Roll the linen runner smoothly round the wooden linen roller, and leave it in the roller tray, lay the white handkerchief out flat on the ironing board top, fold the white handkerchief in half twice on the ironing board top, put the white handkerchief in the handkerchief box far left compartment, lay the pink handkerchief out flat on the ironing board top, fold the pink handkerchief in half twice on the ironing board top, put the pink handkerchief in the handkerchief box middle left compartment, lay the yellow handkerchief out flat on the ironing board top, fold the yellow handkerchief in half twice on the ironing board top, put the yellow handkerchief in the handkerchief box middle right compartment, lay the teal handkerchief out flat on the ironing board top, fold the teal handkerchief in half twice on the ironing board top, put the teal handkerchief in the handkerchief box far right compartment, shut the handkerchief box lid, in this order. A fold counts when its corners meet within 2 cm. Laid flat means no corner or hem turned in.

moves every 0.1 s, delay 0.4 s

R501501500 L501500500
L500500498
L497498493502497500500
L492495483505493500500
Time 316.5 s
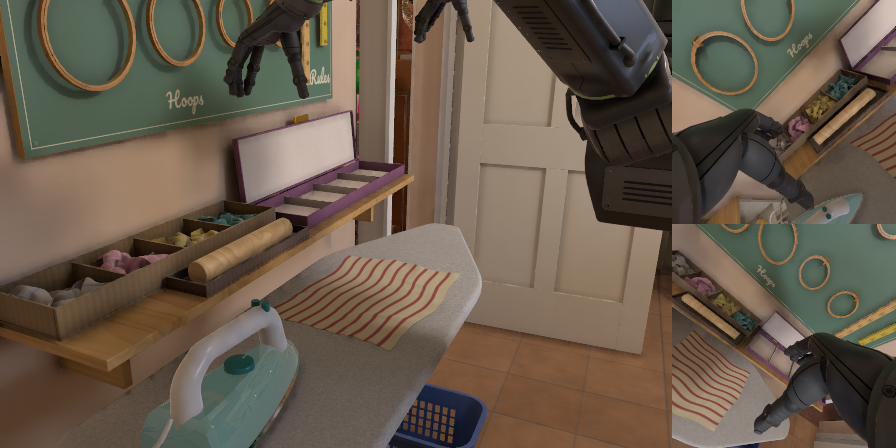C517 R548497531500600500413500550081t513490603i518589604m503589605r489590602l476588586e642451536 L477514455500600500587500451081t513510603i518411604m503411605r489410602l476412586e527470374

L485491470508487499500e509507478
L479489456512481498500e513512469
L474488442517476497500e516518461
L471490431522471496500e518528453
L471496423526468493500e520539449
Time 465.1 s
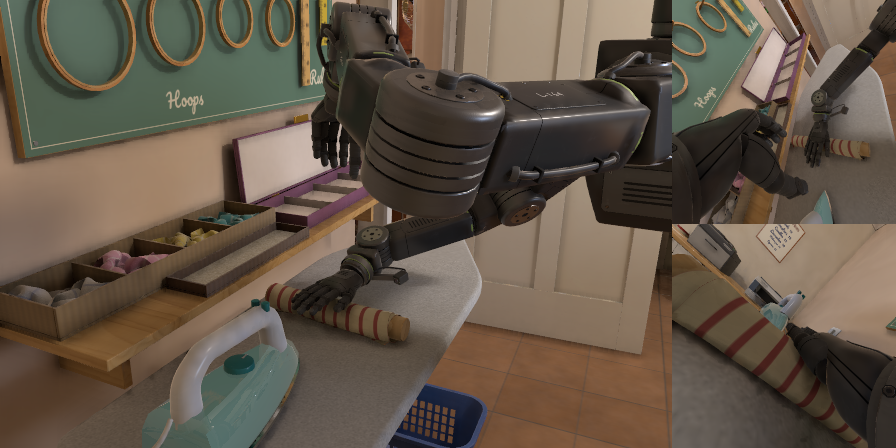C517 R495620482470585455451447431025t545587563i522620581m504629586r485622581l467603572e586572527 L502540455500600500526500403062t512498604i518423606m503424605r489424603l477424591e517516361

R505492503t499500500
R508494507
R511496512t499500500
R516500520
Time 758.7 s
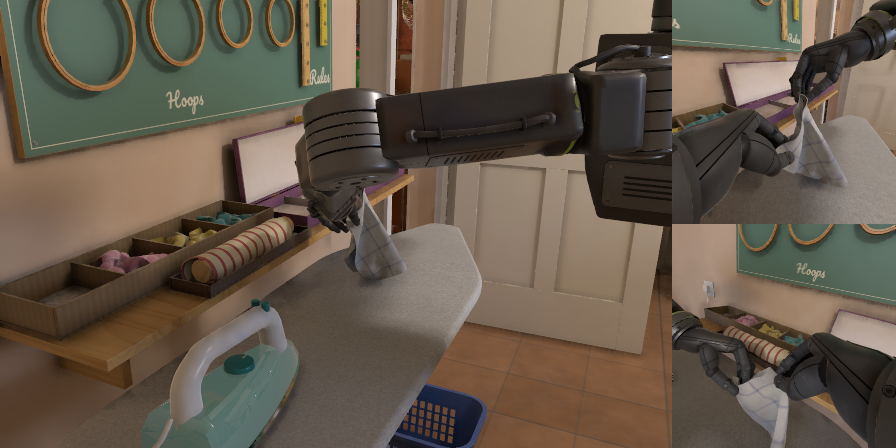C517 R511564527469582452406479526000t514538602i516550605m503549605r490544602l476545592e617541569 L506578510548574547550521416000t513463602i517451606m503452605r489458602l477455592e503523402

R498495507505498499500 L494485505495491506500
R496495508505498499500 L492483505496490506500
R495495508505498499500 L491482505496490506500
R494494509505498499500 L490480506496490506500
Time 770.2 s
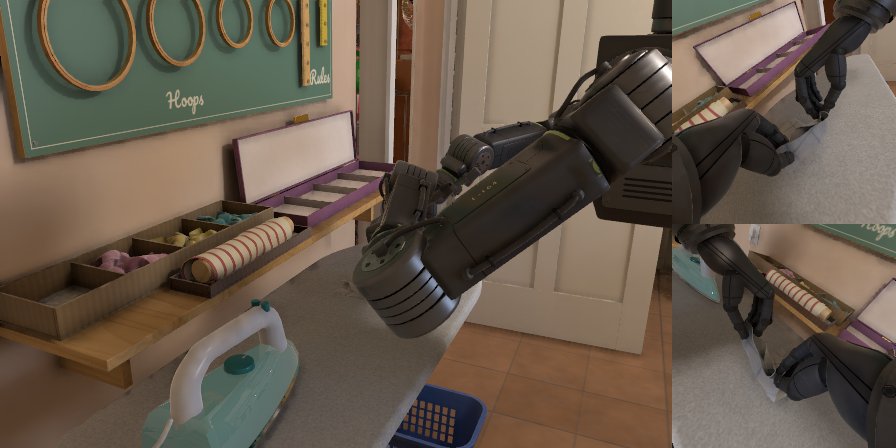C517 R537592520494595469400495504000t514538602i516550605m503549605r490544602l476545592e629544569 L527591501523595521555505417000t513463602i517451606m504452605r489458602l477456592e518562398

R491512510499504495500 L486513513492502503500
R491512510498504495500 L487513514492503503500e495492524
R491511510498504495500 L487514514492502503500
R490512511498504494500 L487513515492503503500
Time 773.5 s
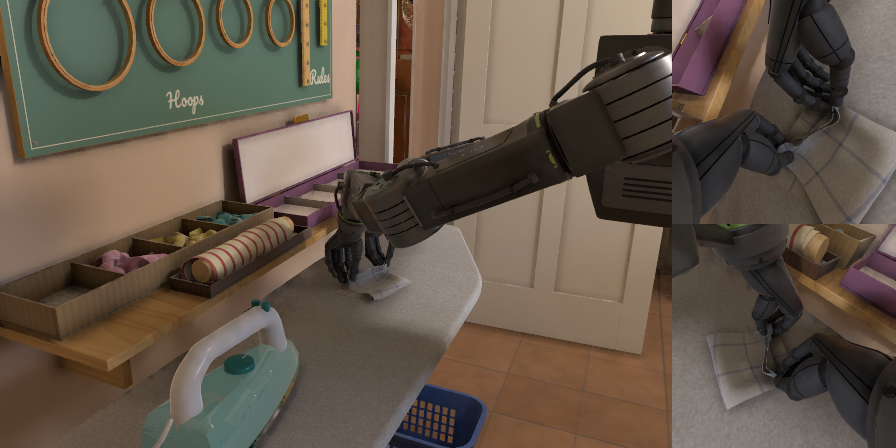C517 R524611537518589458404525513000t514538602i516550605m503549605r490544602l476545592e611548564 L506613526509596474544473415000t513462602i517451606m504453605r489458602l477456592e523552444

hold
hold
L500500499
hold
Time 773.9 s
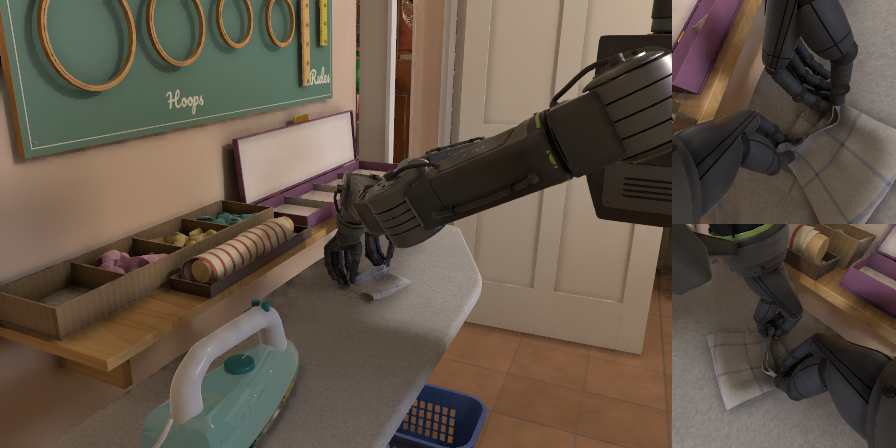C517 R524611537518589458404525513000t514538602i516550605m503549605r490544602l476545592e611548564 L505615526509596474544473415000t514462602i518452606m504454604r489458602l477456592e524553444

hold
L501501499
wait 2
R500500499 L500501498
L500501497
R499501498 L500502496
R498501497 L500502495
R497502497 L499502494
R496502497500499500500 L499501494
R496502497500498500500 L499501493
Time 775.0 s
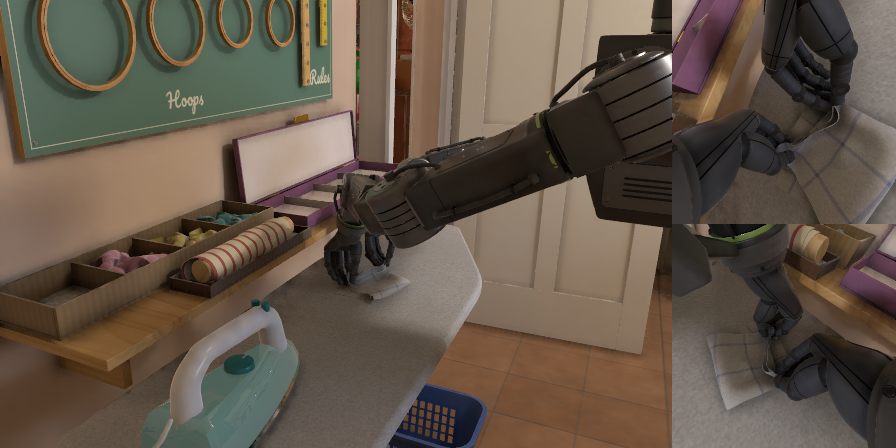C517 R524610537518589458404525513000t514538602i516550605m503549605r490544602l476545592e611548564 L505615526509596474544473415000t514462602i518452606m504454604r489458602l477456592e524553444

R495502497 L498502493
R494502497500498500500 L498502492
R493502497500498500500 L497502491
R492502497500497500500 L497502490
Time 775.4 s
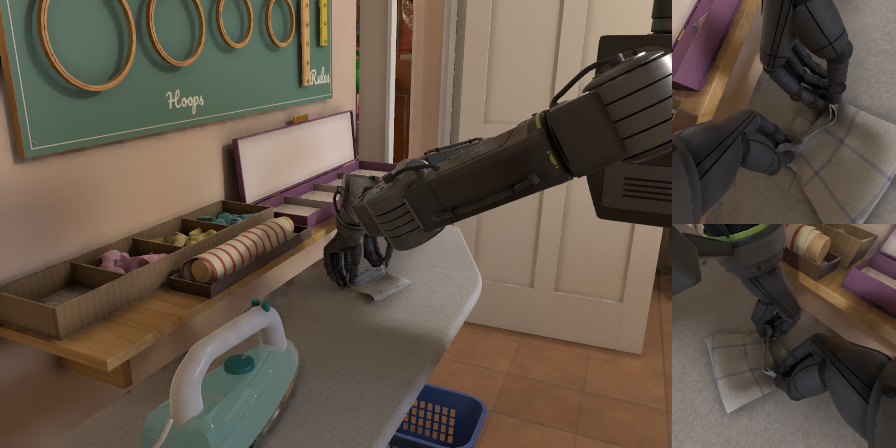C517 R523611537518589458404525513000t514538602i516550605m503549605r490544602l476545592e610549563 L505615525509596474544473415000t514462602i518452606m504454604r489458602l477456592e523553443

R492502496 L497502489
R491503495500498500500 L497502489
R490503494501498500500 L497501488
R490503494501498500500 L496501488
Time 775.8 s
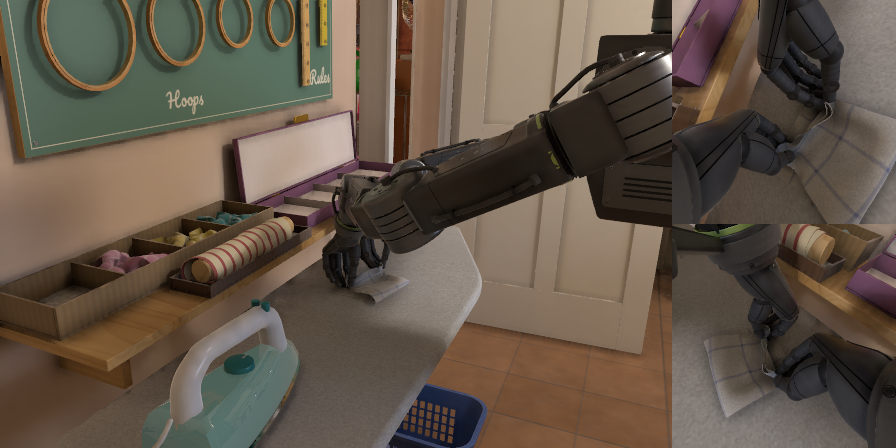C517 R521611536519589459404525511000t514538602i516549605m503549605r490544602l476545592e607549562 L505615523509596474544473415000t514462602i518452606m504454604r489458602l477456592e522554441

R490502494 L496501488
R493502496500498501500 L497501491
hold
hold
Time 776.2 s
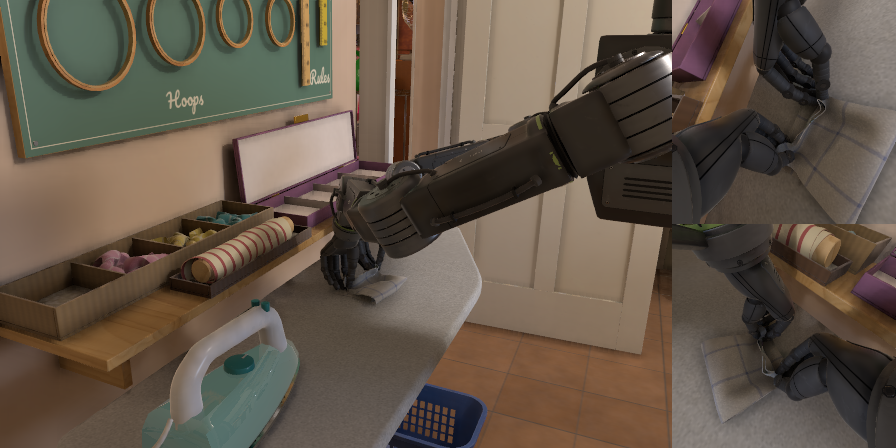C517 R518612535520589459404526509000t514538602i516549605m503549605r490544602l476545592e604550561 L504615520509596474544473415000t514462602i518452606m504454604r489458602l477456592e521554438

R500500499500500500500
hold
R501500499
hold
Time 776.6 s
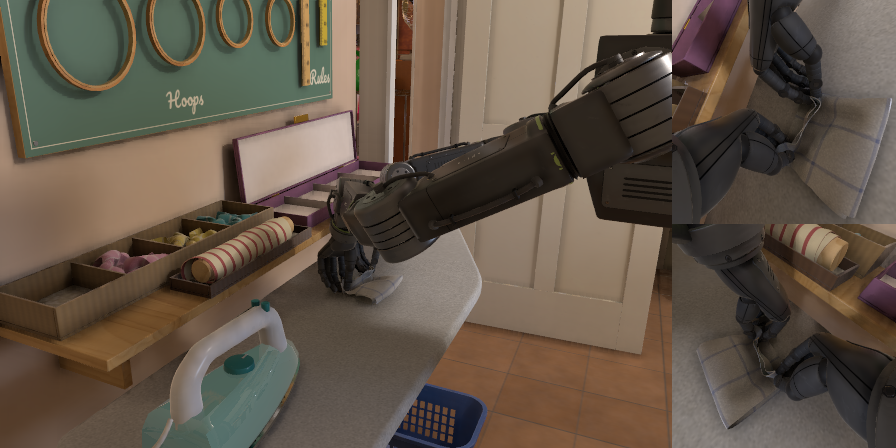C517 R515613534520589460403525506000t514538602i516549605m503549605r490544602l476545592e601551559 L502615517509596474545473415000t514462602i518452606m504454604r489458602l477456592e519555435

R501502500501501502500t501508497i501491497m501496499r500501500l500501500
R501502500502503504500t500498501i501497499m501500500r500506500l500505500 L500500499
R501502501503504505500t499490502i501502500m500502500r500508500l501506500
R500501500504505506500t498489502m500502500l500506500
R500501500504505506500t499487502i500507501m500505501r500507500l500507500 L501500500
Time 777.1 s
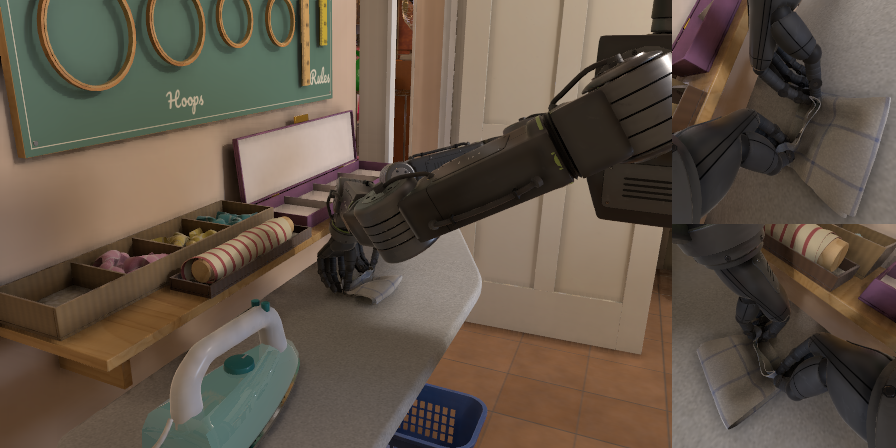C517 R515612534520589459403525506000t514538602i516549605m503549605r490544602l476545592e601550559 L502615517509596474544473415000t514462602i518452606m504454604r489458602l477456592e519555435

R499501501504505506500t499495501i500503500m500502500r500503500l500504500
R498501501504505507500t500496500i500503500m500503500r500503500l500504500 L501500500
R496501501504505507500t500499500
R493501502504506508500t500498500i500502500m500502500r500502500l500502500
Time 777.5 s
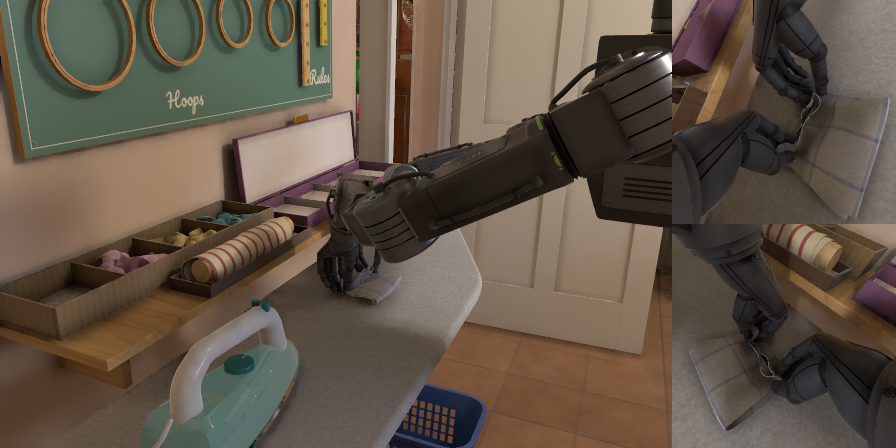C517 R515613534514591462403520511010t513529604i518551605m503551605r490551602l477552592e603551560 L502615517509596474544473415000t514462602i518452606m504454604r489458602l477456592e519555435

R491501503504506508500i500502500m500502500r500502500l500502500
R489501504504506508500 L500500499
R490501504504506508500t500499500m500502500
R491501503505506508500m500501500l500501500
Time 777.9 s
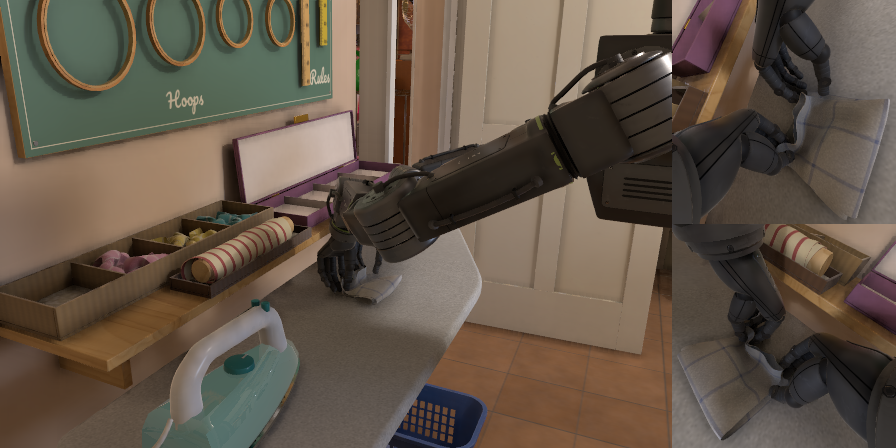C517 R514613535506594465402513517018t512524605i518555605m503554605r490555602l477556592e606551561 L502614517509596474544473415000t514462602i518452606m504454604r489458602l477456592e519554435

R494501502505506508500t500499500i500501500m500501500r500501500
R498499502504505507500 L501500499502498500500t500490496i499510496m500503499r500499500l499498500
R502496503503503505500t500499500l500501500e506500503 L501499499505497501500t499501500i499503498m500499500r500494500l499495500
R506491506503502504500 L500499499507495501500t498510502i499498500m500495501r500490500l500494500
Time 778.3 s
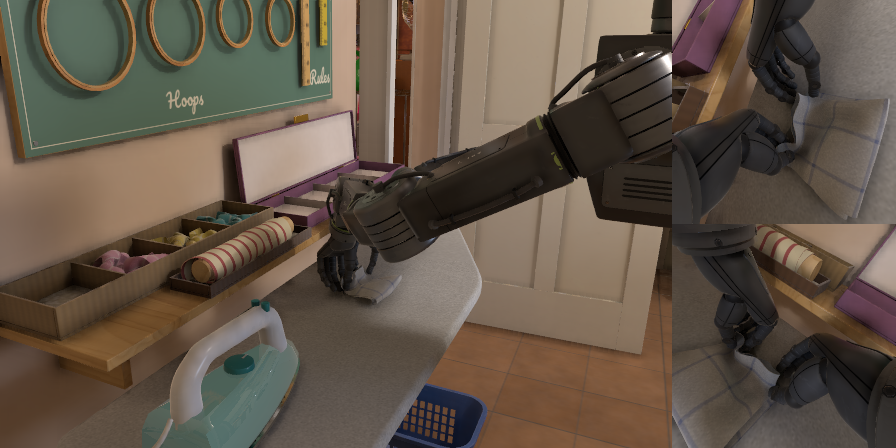C517 R510613537496595469403504524021t512523605i518556605m503556605r490557602l477558592e606553560 L502614517509596474544473415000t514462602i518452606m504454604r489458602l477456592e519554435

R509488509503501503500m500501500r500501500 L500500500507494502500i499499500m500496501r500493500l500494500
R510485512503501503500 L499500501507494502500t499514502i500494501m500492501r500492500l500492500
R511485514503501502500 L499500502508495502500t500505501i500497500m500497500r500498500l500495500
R512485514504501502500 L497500503508496502500t500505500i500496500m500496500r500496500l500495500
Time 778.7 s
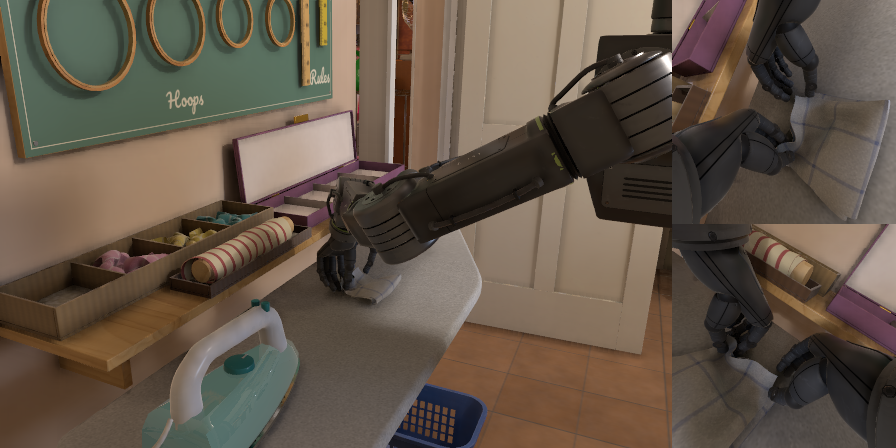C517 R509613538488596473404496528023t512522605i518557605m503557605r489557602l477559592e608555559 L502614518509597477546475415000t514463603i518451605m504453605r489455602l477453592e519555434

R513485513504501501500 L496500502509496502500t500501500m500499500r500499500
R514485510504500501500 L493500504509496503500t500502500i500498500m500498500r500498500l500498500
R515485510504500501500 L491500505509497503500i500498500r500498500l500498500
R517486509505500501500 L491500507509497503500
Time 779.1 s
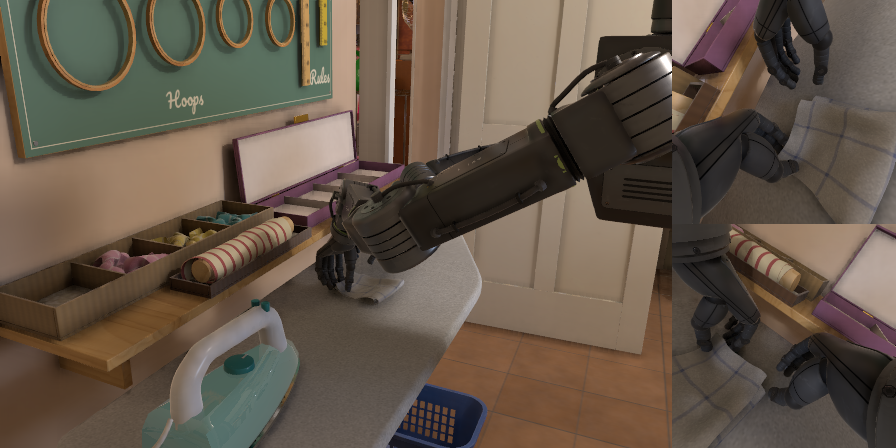C517 R512608542485596477405492529023t512522605i518557605m503558605r489558602l477559592e612553562 L502614518508598485552483416015t512475605i518447606m504447605r489447602l477446592e519557431

R518486509505500501500 L491501507509498503500t500501500m500499500
R519486509505501501500 L493501505509497503500r500499500l500499500
R519486508504500501500t500499500i500501500l500501500 L494500503509497503500t500501500i500499500m500499500
R519486507504500501500 L496497500509497503500
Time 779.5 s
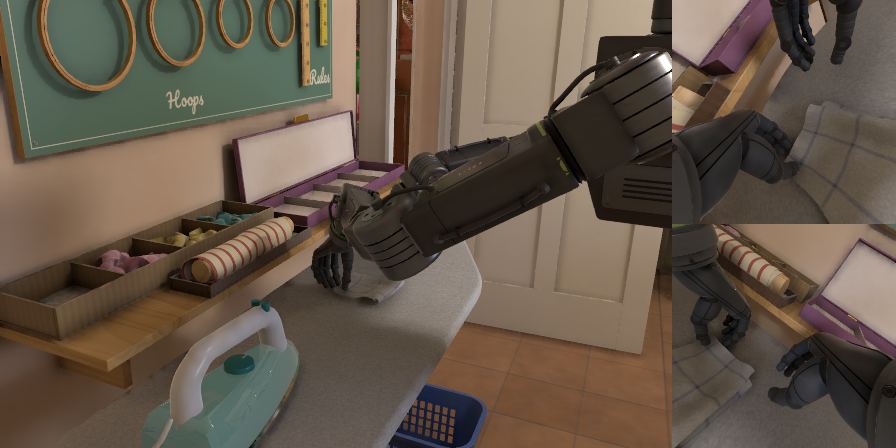C517 R516604545484597481405490529023t512522605i518557605m503558605r489558602l477559592e617550565 L499614520506600494555492417019t512476605i518445605m504445605r489445602l477443592e519558429

R519486508504500500500 L497493496508496503500t500501500m500499500r500499500l500499500
R519486508504500499500 L497487491507496503500e496501482
R519486507504500499500 L497479486506495503500t500501500e493498478
R519485507504500499500 L495471481506495503500
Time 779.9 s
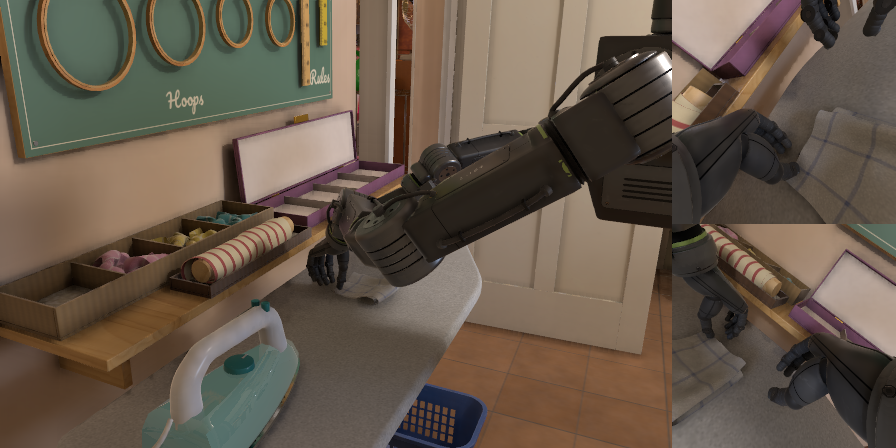C517 R521599549482597486405487529024t512521605i518558605m503558605r489558602l477560592e623547567 L497614522503600503557501418021t512477605i518444606m504444605r489443602l477442592e520560428

R519484507504500499500m500501500r500501500 L495465477506495503500t500501500i500499500m500499500r500499500l500499500
R520483507504500499500 L494461474506496503500
R520484507504500499500 L495460474506496502500
R515489505 L497470480505497502500
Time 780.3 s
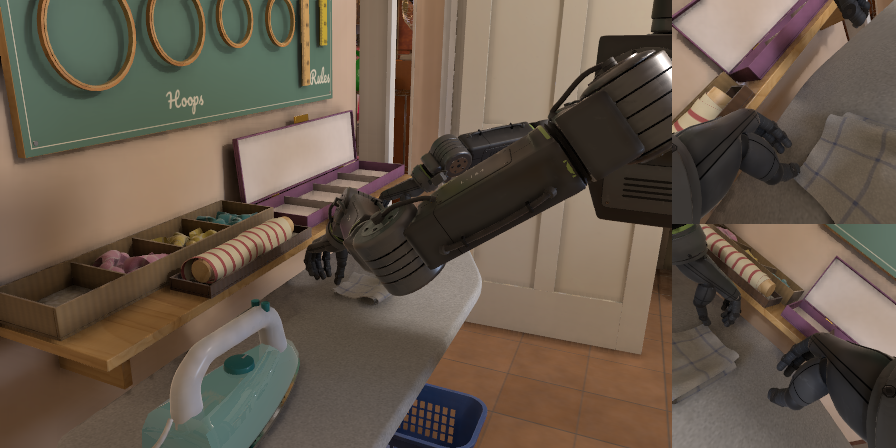C517 R527595551483598490405486529025t512521605i518558605m503558605r489558602l477560592e628544569 L496609520500599511561509421022t512478605i518443606m504443605r489443602l477441592e519561423

L498482488
L500493494
hold
R501500500
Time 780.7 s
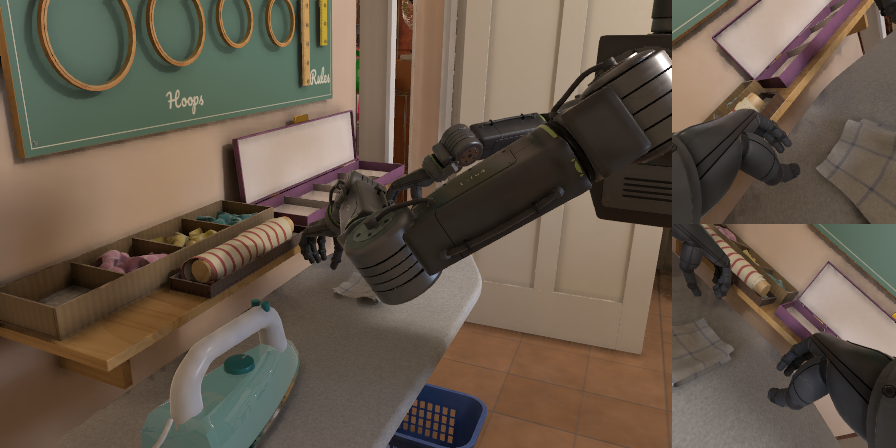C517 R533590554484599495405486528025t512521605i518558605m503559605r489559602l477560592e634540571 L494597513496598517564516425024t512479605i518442606m504442605r489442602l477440592e516559413

hold
L502501500
L506506506500500501500
L512511512500500503500m500501500r500501500l500501500
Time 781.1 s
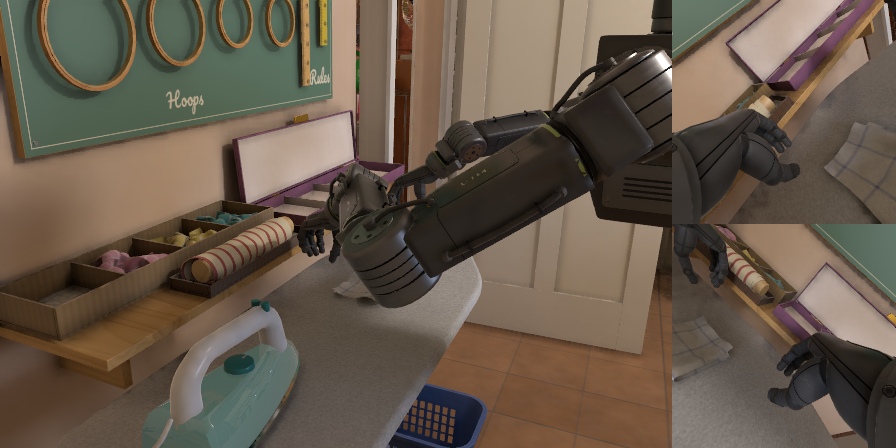C517 R534589555484599495405486528025t512521605i518558605m503559605r489559602l477560592e636538571 L493594511495598519565518426024t512479605i518442606m504442605r489442602l477440592e515558409

L514516517500500505500
L514519518500500506500i500501500
L512521517500500506500
L511523514501500506500t500499500
L508525510501500506500e510510511
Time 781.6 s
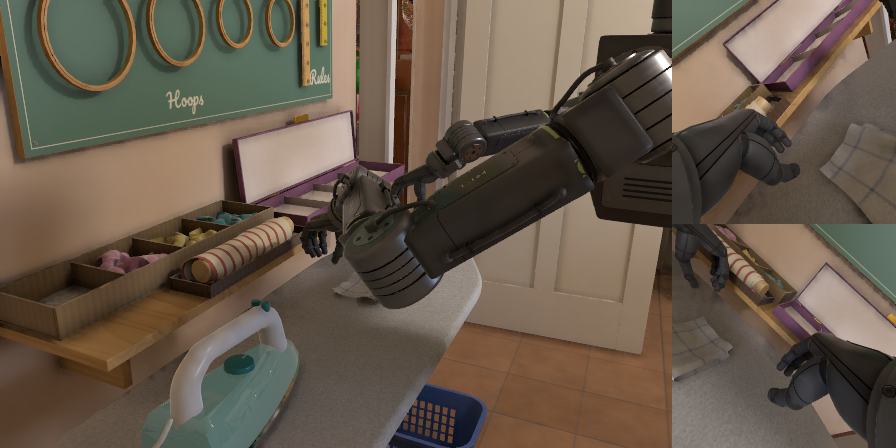C517 R534589555484599495405486528025t512521605i518558605m503559605r489559602l477560592e636538571 L495596513494598519565518426024t512479605i518442606m504443605r489442602l477441592e516559411

L507525507501500506500
L505527504
L503526501
L502520499
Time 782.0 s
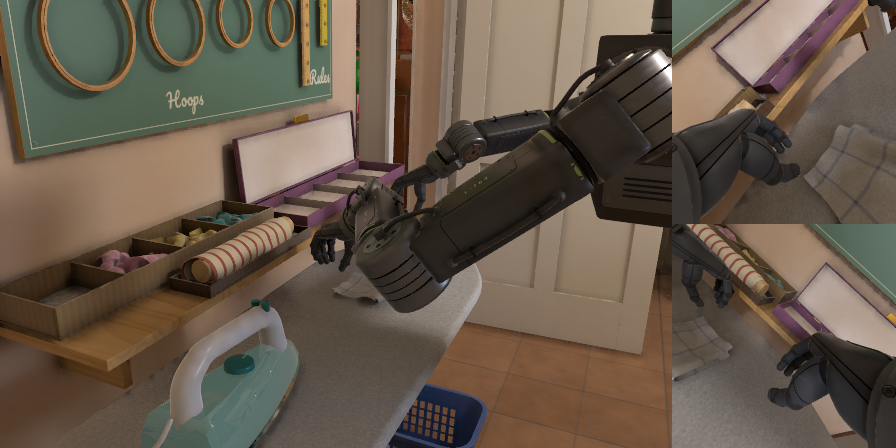C517 R534589555484599495405486528025t512521605i518558605m503559605r489559602l477560592e636538571 L498602518488597519564522426023t512478605i518443606m504443605r489443602l477441592e520563416

hold
hold
hold
hold
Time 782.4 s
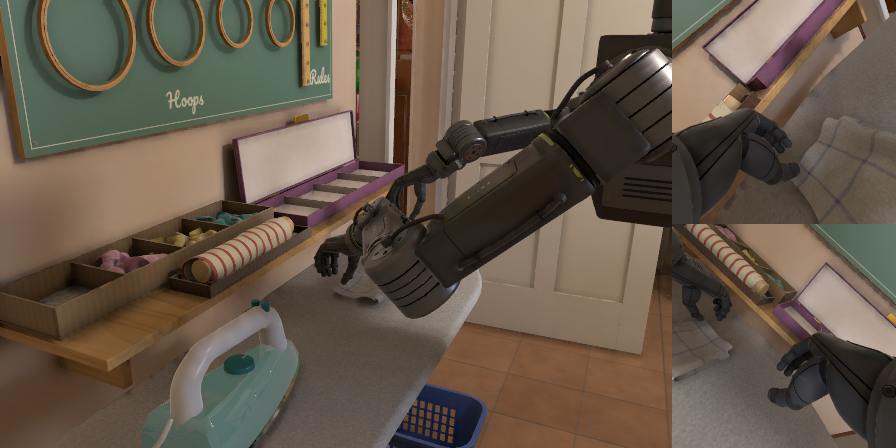C517 R534589555484599495405486528025t512521605i518558605m503559605r489559602l477560592e636538571 L499610520484597519563525426022t512478605i518443606m504443605r489443602l477441592e523566418

hold
L499502499
L498503498
hold
L499503498
L500503499
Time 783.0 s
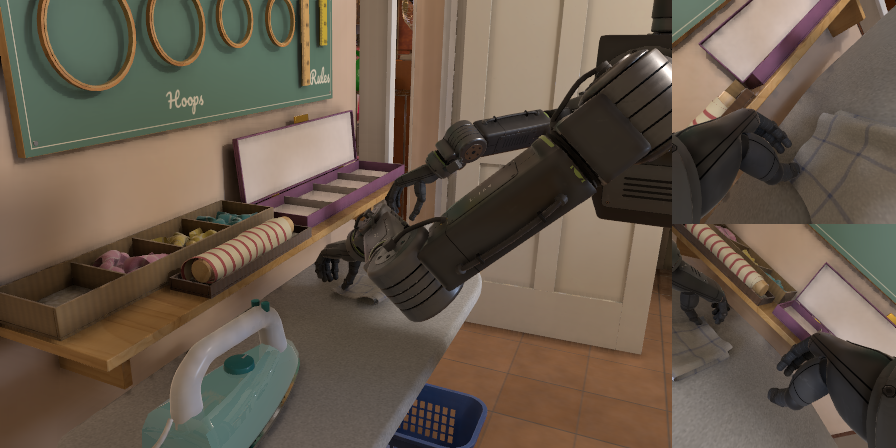C517 R534589555484599495405486528025t512521605i518558605m503559605r489559602l477560592e636538571 L500612520484597520562526426022t512478605i518443606m504443605r489443602l477441592e524567418

hold
L501503499
hold
L500503501
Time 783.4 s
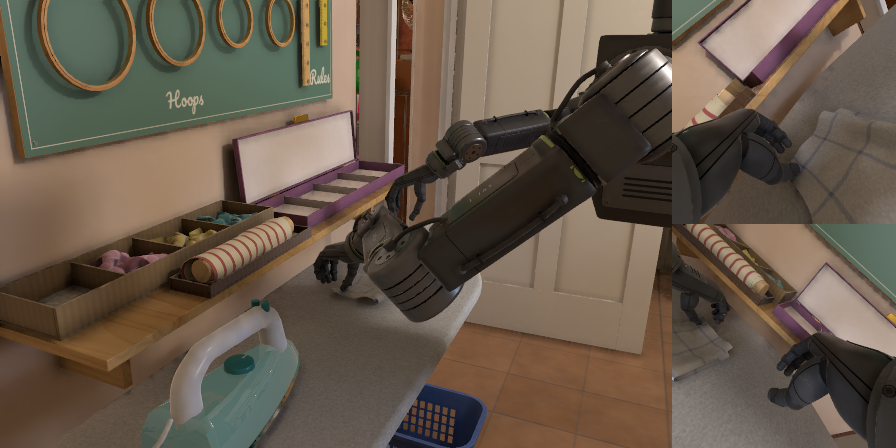C517 R534589555484599495405486528025t512521605i518558605m503559605r489559602l477560592e636538571 L499613519484597520562526426022t512478605i518443606m504443605r489443602l477441592e524567418

L499502503
L499502505
L499502505
L498502505
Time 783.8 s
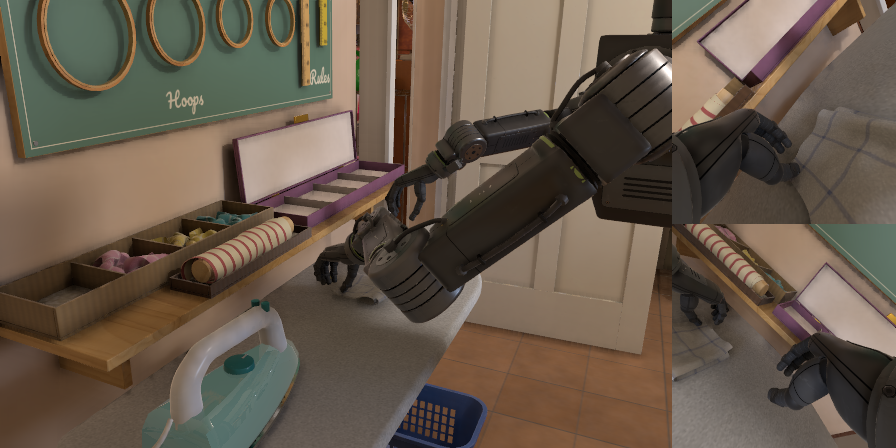C517 R534589555484599495405486528025t512521605i518558605m503559605r489559602l477560592e636538571 L499614519484597520562526426022t512478605i518443606m504443605r489443602l477441592e524568418

L498502505t501501500
hold
hold
hold
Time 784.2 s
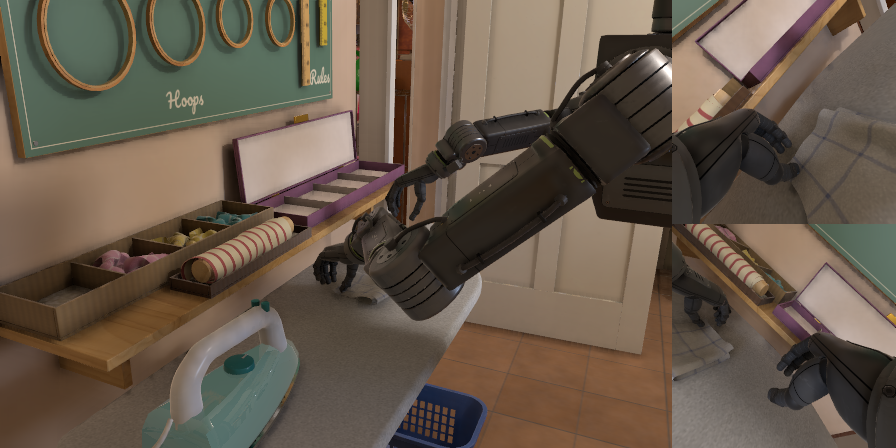C517 R534589555484599495405486528025t512521605i518558605m503559605r489559602l477560592e636538571 L499614521484597520562525426022t512478604i518443606m504443605r489443602l477441592e524567420

Lt502499500
hold
hold
L501494500
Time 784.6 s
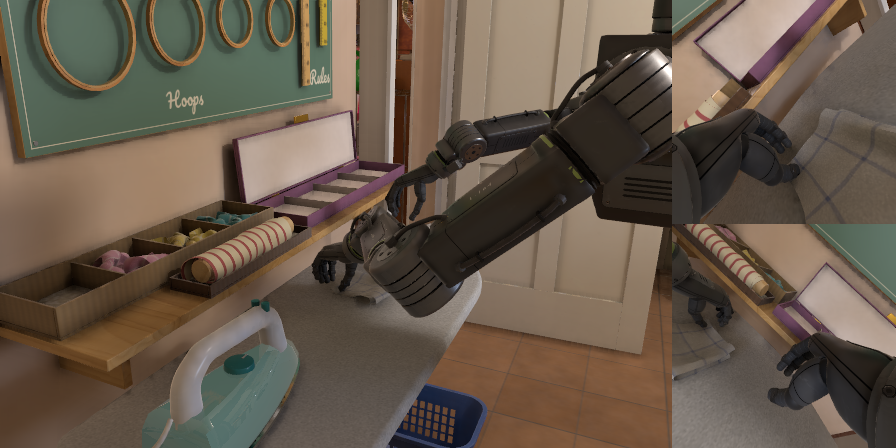C517 R534589555484599495405486528025t512521605i518558605m503559605r489559602l477560592e636538571 L498614522484597519563525426023t512478604i518443606m504443605r489443602l477441592e524567421

L501488499t502500500i500499500
L500482497
L499479494500499500500t500501500m500499500r500499500l500499500
L498477489500498500500t499501500
L496476485500497500500t499502500i500499500m500498500r500498500l500498500
L495475478500497500500
L494475471500497500500i500498500
